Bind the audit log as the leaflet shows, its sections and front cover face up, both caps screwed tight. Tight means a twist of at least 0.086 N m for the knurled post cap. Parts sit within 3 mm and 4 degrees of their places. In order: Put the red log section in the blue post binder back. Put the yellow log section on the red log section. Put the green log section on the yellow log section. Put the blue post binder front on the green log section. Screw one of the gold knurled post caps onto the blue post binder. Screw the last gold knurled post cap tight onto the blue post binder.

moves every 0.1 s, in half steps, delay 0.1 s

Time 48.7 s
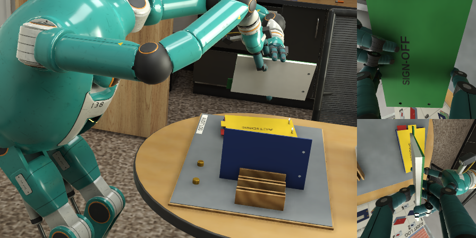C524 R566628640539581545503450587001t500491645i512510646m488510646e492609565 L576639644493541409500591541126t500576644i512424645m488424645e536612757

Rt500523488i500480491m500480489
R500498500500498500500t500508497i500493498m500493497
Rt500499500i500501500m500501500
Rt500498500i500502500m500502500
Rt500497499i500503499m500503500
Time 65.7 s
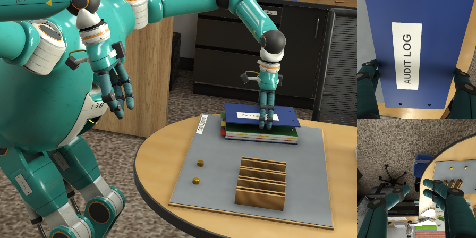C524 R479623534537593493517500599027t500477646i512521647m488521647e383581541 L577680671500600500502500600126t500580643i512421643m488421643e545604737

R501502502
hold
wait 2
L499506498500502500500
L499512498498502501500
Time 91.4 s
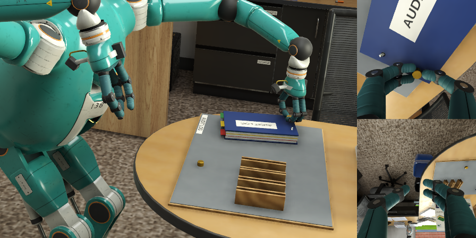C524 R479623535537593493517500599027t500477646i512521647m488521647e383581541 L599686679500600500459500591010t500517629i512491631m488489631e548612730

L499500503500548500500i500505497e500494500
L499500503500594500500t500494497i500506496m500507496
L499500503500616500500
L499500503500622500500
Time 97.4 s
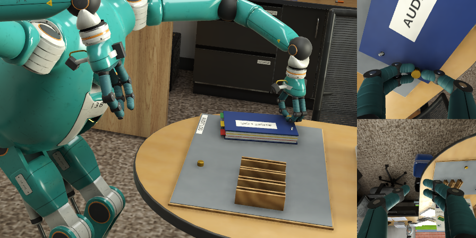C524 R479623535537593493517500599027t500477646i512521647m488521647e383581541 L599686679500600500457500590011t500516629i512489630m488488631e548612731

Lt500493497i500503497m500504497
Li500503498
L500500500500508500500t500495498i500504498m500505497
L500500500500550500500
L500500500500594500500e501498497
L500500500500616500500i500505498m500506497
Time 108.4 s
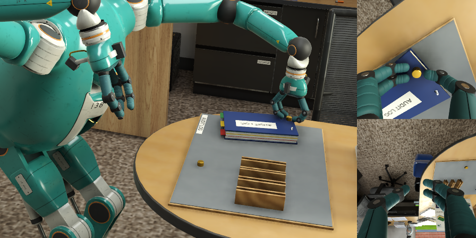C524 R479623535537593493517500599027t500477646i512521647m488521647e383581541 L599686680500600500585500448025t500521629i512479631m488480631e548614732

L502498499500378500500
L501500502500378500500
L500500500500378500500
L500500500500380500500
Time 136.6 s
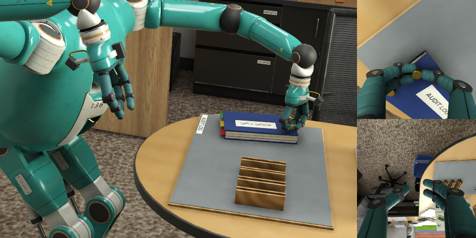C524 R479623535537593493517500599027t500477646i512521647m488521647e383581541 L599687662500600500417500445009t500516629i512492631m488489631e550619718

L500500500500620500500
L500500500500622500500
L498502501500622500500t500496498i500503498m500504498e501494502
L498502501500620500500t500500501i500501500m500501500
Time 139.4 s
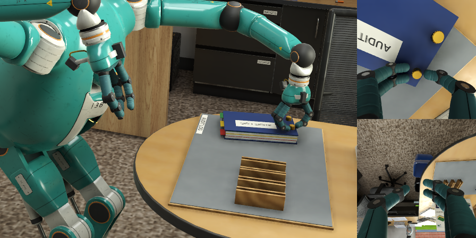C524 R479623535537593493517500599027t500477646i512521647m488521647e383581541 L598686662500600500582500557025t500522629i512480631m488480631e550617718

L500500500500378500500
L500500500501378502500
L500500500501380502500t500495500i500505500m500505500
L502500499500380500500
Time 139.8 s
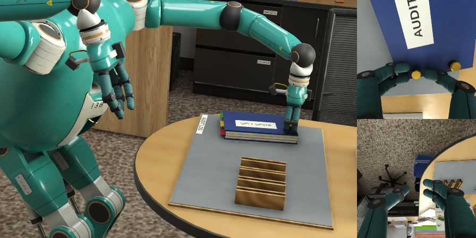C524 R479623535537593493517500599027t500477646i512521647m488521647e383581541 L598686662500600500496500600021t500519629i512482631m488481631e550617718

L500500500500406500500i500505500m500505500
L500498500500452500500t500497500i500505500m500505500
Li500505500m500505500
Lt500497500i500505500m500505500
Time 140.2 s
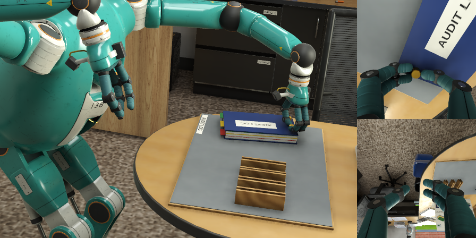C524 R479623535537593493517500599027t500477646i512521647m488521647e383581541 L598686662500600500464500593012t500516630i512487631m488487631e550617718

Lt500502500i500505500m500505500
Lt500500499i500501499m500501499
Lt500497498i500502498m500502498
Lt500493496i500504497m500504497
Lt500492496i500506497m500506497
L500500500500526500500t500494497i500505497m500505497
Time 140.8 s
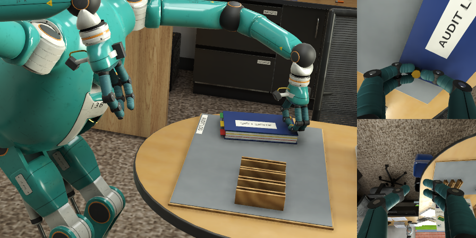C524 R479623535537593493517500599027t500477646i512521647m488521647e383581541 L598686662500600500464500593010t500515629i512489631m488488631e550617718

L500500500500574500500t500495498i500505498e500496500
L500500500500608500500
L500500500500620500500
L500500500500622500500t500494497i500506497m500506497
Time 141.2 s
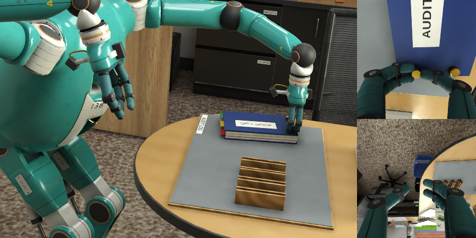C524 R479623535537593493517500599027t500477646i512521647m488521647e383581541 L599686662500600500531500595010t500515629i512489631m488488631e550617718

L500500500500622500500t500493497m500507497
L500500500500620500500
L500500500500620500500
L500502500500622500500t500493496m500507496
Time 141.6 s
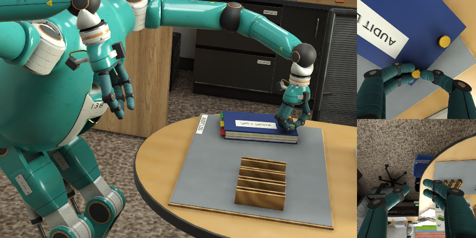C524 R479623535537593493517500599027t500477646i512521647m488521647e383581541 L599686662499600500594501535009t500515629i512489631m488488631e550618718

L500502500500622500500
L500502500499622498500e500496500
L500500500499620498500
L500500500500620500500
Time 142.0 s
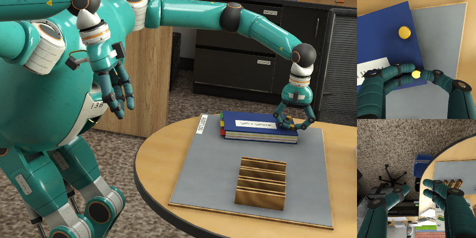C524 R479623535537593493517500599027t500477646i512521647m488521647e383581541 L599686662500600500586500449009t500515629i512489631m488488631e550617718

L500502500500622500500
L500502500500622500500
L498500501500622500500
L498500501500620500500
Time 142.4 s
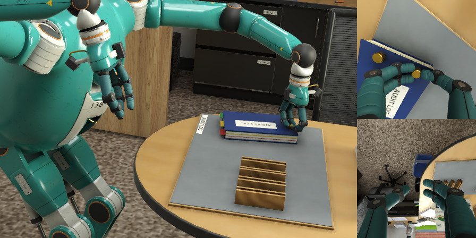C524 R479623535537593493517500599027t500477646i512521647m488521647e383581541 L599686662500600501503501400009t500515629i512489631m488489631e550618718

L498502501498620501500
L498502501498622501500
L498502501500622500500
L498502501500622500500
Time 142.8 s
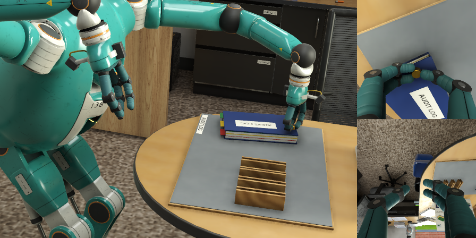C524 R479623535537593493517500599027t500477646i512521647m488521647e383581541 L599686662500600500432500427009t500515629i512489631m488488631e550619718

L498502501500622500500
L498502501498620501500
L500502500500620500500e501496502
L500502500500622500500t500497498i500504498m500504498
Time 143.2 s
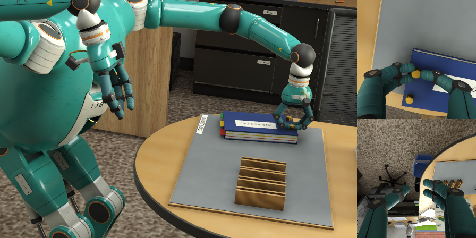C524 R479623535537593493517500599027t500477646i512521647m488521647e383581541 L598686662501600500400501507009t500515629i512489631m488488631e550619718

L500500500501622502500t500500501i500500501m500501500
L501500502501594502500t500502500i500498500m500498500
L500502500500546500500t500503500i500497500m500497500
L500502500500486500500t500504500i500496500m500495500
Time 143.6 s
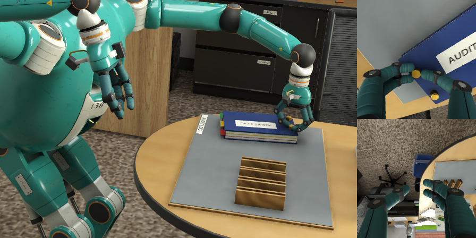C524 R479623535537593493517500599027t500477646i512521647m488521647e383581541 L598686662500600500425500566013t500517629i512487631m488487631e550619718

L500500500500428500500t500506500i500492500m500492500
L500498500500392500500t500504500
L500498500500380500500t500502500
L502500499500378500500
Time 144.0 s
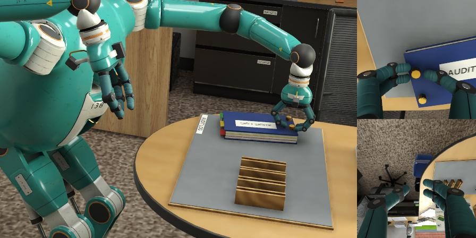C524 R479623535537593493517500599027t500477646i512521647m488521647e383581541 L598686662500600500400500505025t500522629i512480631m488480631e550619718

L500500500500378500500
L500500500500378500500e500492500
L500500500500380500500
L502500499499380498500
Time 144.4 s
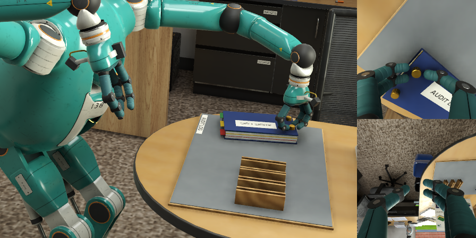C524 R479623535537593493517500599027t500477646i512521647m488521647e383581541 L598686662500600500434500425025t500522629i512480631m488479631e550618718

L500500500500378500500
L500500500500378500500
L500500500500378500500
L500500500500380500500
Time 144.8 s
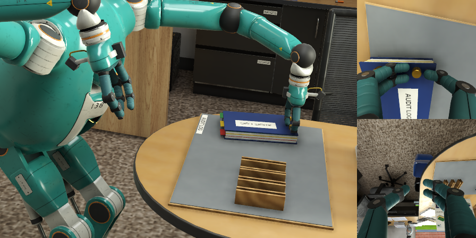C524 R479623535537593493517500599027t500477646i512521647m488521647e383581541 L598686662500600500517500402025t500522629i512480631m488479631e550618718

L500500500500380500500
L500500500500378500500
L500500500500378500500
L501500502500380500500e503492495
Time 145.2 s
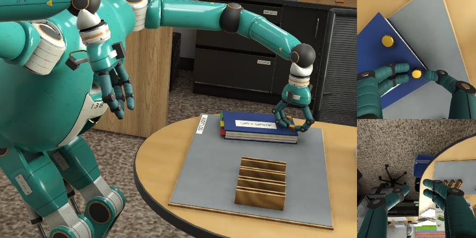C524 R479623535537593493517500599027t500477646i512521647m488521647e383581541 L598686662500600500592500462025t500522629i512480631m488479631e550618718

L501500502501380502500
L500500500500378500500
L500502500500378500500
L500500500500378500500
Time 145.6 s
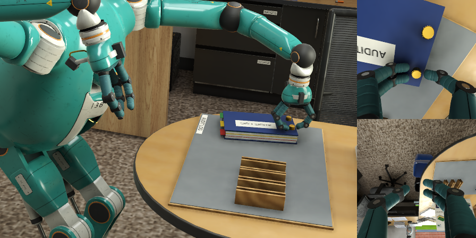C524 R479623535537593493517500599027t500477646i512521647m488521647e383581541 L599686662500600500593500538025t500522629i512480631m488479631e550617718

L500500500500378500500
L498500501500380500500
L500500500500380500500
L500500500500378500500t500494500i500505500m500505500
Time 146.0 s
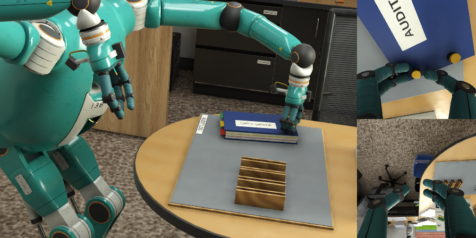C524 R479623535537593493517500599027t500477646i512521647m488521647e383581541 L599686662500600500528500596025t500522629i512480631m488479631e550617718

L500500500500378500500e501494497
L500500500500406500500i500505500m500505500
L500498500498454501500t500497500i500505500m500505500
Lt500503500i500505500m500505500
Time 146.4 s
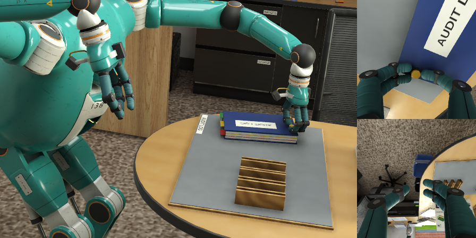C524 R479623535537593493517500599027t500477646i512521647m488521647e383581541 L599686662500600500465500593015t500516630i512485631m488484631e550616718

Lt500503500i500505500m500505500
Li500505500m500505500
Li500501500m500505500
Lt500496498i500502498m500502498
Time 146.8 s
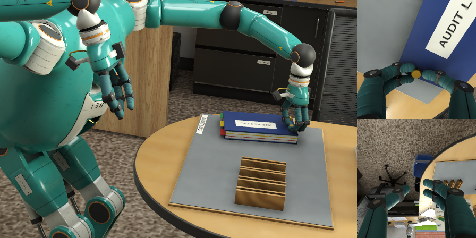C524 R479623534537593493517500599027t500477646i512521647m488521647e383581541 L599686662500600499464501593013t500519630i512489631m488489631e550616718

Lt500493497i500504497m500504497
Lt500491496i500506496m500505496
L499500503502526499500t500489494i500510494m500510494
L500500500500574500500t500484490i500514491m500515491
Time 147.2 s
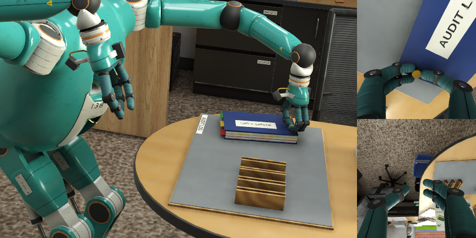C524 R479623535537593493517500599027t500477646i512521647m488521647e383581541 L599686662500600500471500596009t500515628i512489630m488489631e550616718

L500500500500608500500t500484490i500515491m500515490
L501500502500620500500t500483489i500517490m500517489
L501500502500620500500
L500500500500620500500
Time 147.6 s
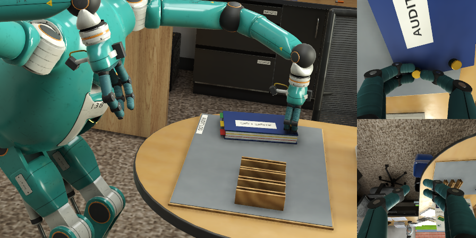C524 R479623535537593493517500599027t500477646i512521647m488521647e383581541 L599686662500600499551501586009t500515628i512489631m488489631e550617718

L500502500502622499500t500483489m500517489
L500502500502622499500
L500502500500622500500e498494501
L500502500500622500500
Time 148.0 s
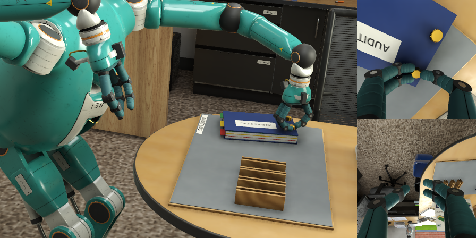C524 R479623535537593493517500599027t500477646i512521647m488521647e383581541 L599686662499600500599501514009t500515629i512489631m488489631e550618718

L500502500500620500500
L500502500500620500500
L500502500498622501500
L500502500497622499500
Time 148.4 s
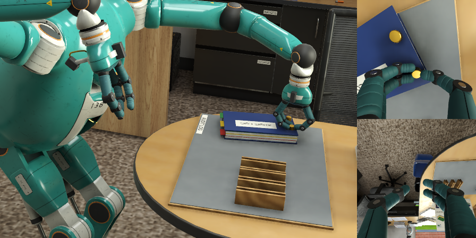C524 R479623535537593493517500599027t500477646i512521647m488521647e383581541 L599686662499600500573501431009t500515629i512490631m488489631e550618718

L500502500499620498500
L500502500500620500500
L500502500500622500500
L500502500498622501500
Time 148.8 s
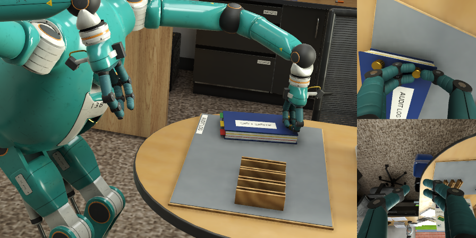C524 R479623535537593493517500599027t500477646i512521647m488521647e383581541 L599686662500600501492501400009t500515629i512490631m488489631e550618718

L500502500498622501500
L500502500500622500500
L498502501500622500500
L498502501500620500500
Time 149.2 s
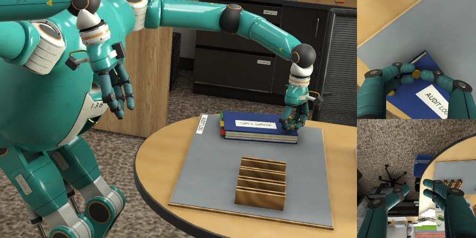C524 R479623535537593493517500599027t500477646i512521647m488521647e383581541 L599686662500600500417501444009t500515629i512489631m488489631e550619718

L498502501498620501500e501496502
L498502501498622501500
L498502501501622502500t500491495i500509495m500509495
L498502501501620502500t500501500i500501500m500501500
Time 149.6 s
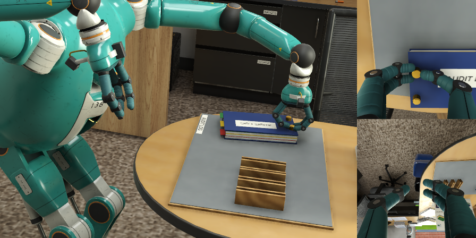C524 R479623535537593493517500599027t500477646i512521647m488521647e383581541 L599686662500600500404501529009t500515629i512489631m488489631e550619718

L500502500500594500500t500502500i500499500m500499500
L500502500500548500500t500503500i500497500m500497500
L500502500500486500500t500503500i500496500m500495500
L500500500500426500500t500507500i500490500m500490500
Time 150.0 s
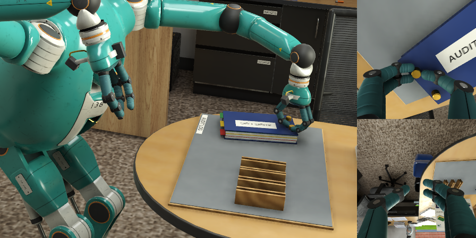C524 R479623535537593493517500599027t500477646i512521647m488521647e383581541 L598687662500600500421500561014t500518629i512487631m488487631e550619718

L500500500500392500500t500505501i500492500
L500500500500380500500t500502501m500495500
L500500500500378500500m500498499
L500500500500378500500t500499500m500500499e500494500
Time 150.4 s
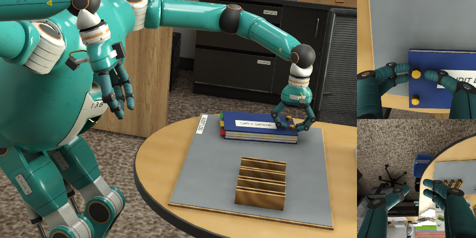C524 R479623535537593493517500599027t500477646i512521647m488521647e383581541 L599687662500600500404500471027t500522630i512479631m488476632e550619718

L498500501500380500500
L496500501500380500500m500506498
L496500499500378500500m500507498
L497500499498378501500m500508497
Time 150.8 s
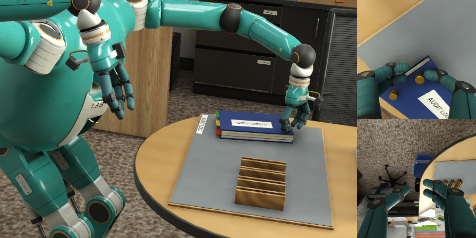C524 R479623535537593493517500599027t500477646i512521647m488521647e383581541 L599687663501600501452501412027t500522629i512479631m488476632e550619718

L497498499498378501500m500508497
L497498499500378500500
L497498497500378500500
L499500498500378500500m500498501e501492497
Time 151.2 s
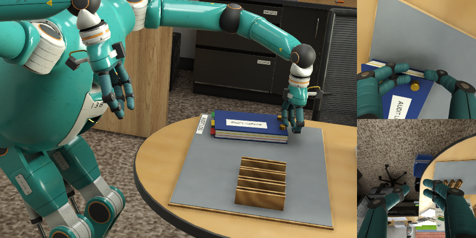C524 R479623535537593493517500599027t500477646i512521647m488521647e383581541 L598687662500600500539500408024t500522629i512479631m488483629e550619718

L500500500500378500500
L499498498500380500500m500497501
L499500496500380500500
L499500498500378500500
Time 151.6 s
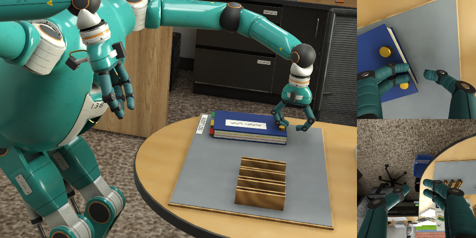C524 R479623535537593493517500599027t500477646i512521647m488521647e383581541 L599686663500600500596500472026t500522629i512479631m488479631e550618718

L499500498500378500500
L501500497500378500500m500501500
L501500497500378500500
L501502497500378500500m500502500
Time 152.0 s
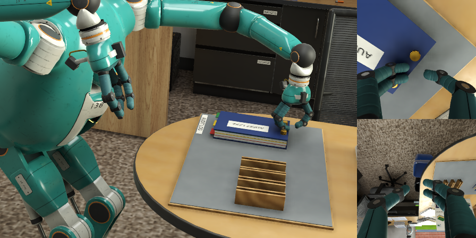C524 R479623535537593493517500599027t500477646i512521647m488521647e383581541 L598686663500600500582500557026t500522629i512479631m488478631e550618718

L501502497500378500500
L501504497502378499500m500501501e499492496
L500502500502378499500t500495500i500506499m500505500
L501502497500378500500i500504501
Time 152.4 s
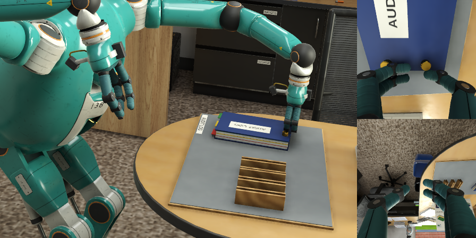C524 R479623535537593493517500599027t500477646i512521647m488521647e383581541 L599686663500600500507500600024t500522630i512481630m488481631e550616718

L497504497501404502500m500505500
L497500497500452500500t500497500i500505500m500505500
Lt500497500i500505500m500505500
Li500505500m500505500
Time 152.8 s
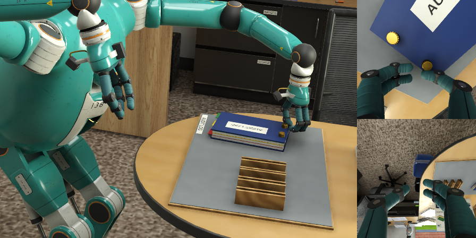C524 R479623535537593493517500599027t500477646i512521647m488521647e383581541 L599686663500600500463500593013t500517629i512487631m488487631e550616718

Lt500497500i500505500m500505500
Lt500496500i500505500m500505500
Lt500496500i500505500m500505500
Lt500495500i500505500m500505500
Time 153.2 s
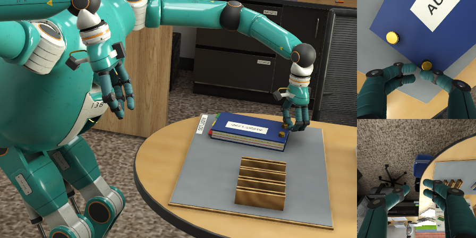C524 R479623535537593493517500599027t500477646i512521647m488521647e383581541 L599686663500600500463500593004t500514630i512493631m488492631e550616718

Lt500495500i500503500
L500500500500500500500t500495500
Lt500495500
Lt500495500
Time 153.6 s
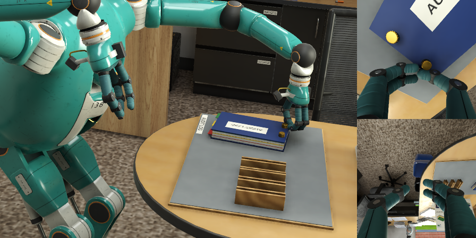C524 R479623535537593493517500599027t500477646i512521647m488521647e383581541 L599686663500600500463500593000t500509630i512496631m488496631e550616718

Lt500499499i500502499m500502499
L500500500500500500500t500499498
hold
Lt500499499
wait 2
L497500499t500504500i500495500m500495500
L497500497t500512501i500486501m500486501
L497500497t500516502i500481500m500481500
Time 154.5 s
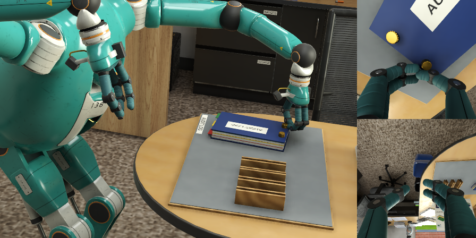C524 R479623535537593493517500599027t500477646i512521647m488521647e383581541 L599686663500600500463500593000t500508628i512495630m488495630e550616718

Lt500516503
Lt500514503m500491500
L496502501t500512502i500496500
Lt500509502
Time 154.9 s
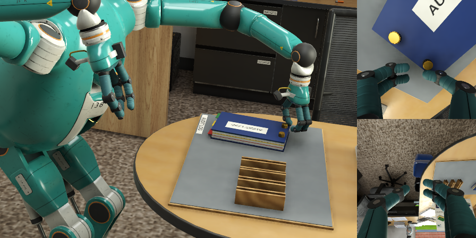C524 R479623535537593493517500599027t500477646i512521647m488521647e383581541 L599686662500600500463500593029t500524630i512478630m488478630e550616718

L498498501t500505500m500499500
L500498500t500498499
Lt500495498
Lt500494499
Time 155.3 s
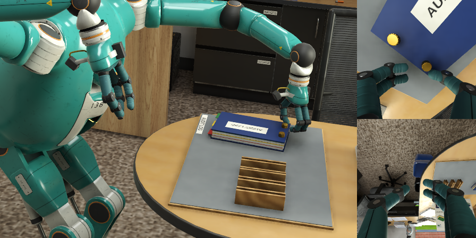C524 R479623535537593493517500599027t500477646i512521647m488521647e383581541 L598686662500600500463500593035t500529630i512477630m488477630e550616718

L500498500
hold
Lt500498500
hold
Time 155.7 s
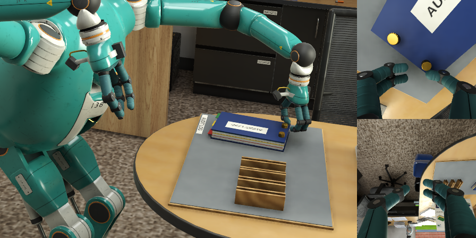C524 R479623535537593493517500599027t500477646i512521647m488521647e383581541 L598686663500600500463500593031t500525630i512477630m488477630e550616718

hold
L498500501t500498499
L496500501
L490502503
L485500505
L481500506
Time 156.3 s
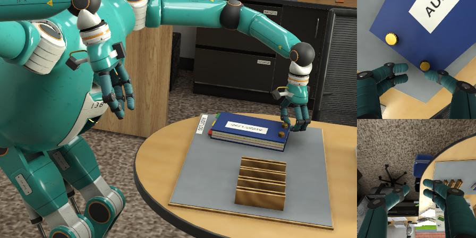C524 R479623535537593493517500599027t500477646i512521647m488521647e383581541 L597686663500600500463500593028t500522629i512477630m488477630e550616720

L482500508t500497500i500504500m500504500
L483502507500502500500t500501500i500505500m500505500
L488504508500504500500
L492504507i500505500m500505500
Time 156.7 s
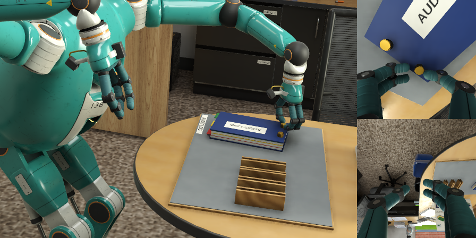C524 R479623535537593493517500599027t500477646i512521647m488521647e383581541 L594686665500600500465500594025t500523629i512481630m488481630e549615724

L495504504i500505500m500505500
L498502501500502500500i500505500m500505500
Li500505500m500505500
Li500505500m500505500
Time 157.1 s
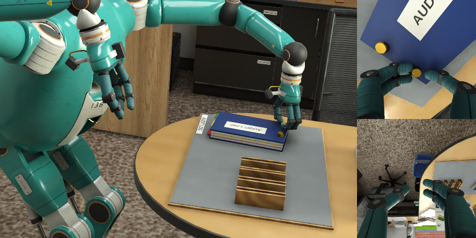C524 R479623535537593493517500599027t500477646i512521647m488521647e383581541 L593686665500600500466500594020t500524629i512487630m488486630e549615725

Li500505500m500505500
Li500499500m500505500
Lm500505500
Li500499499m500505500
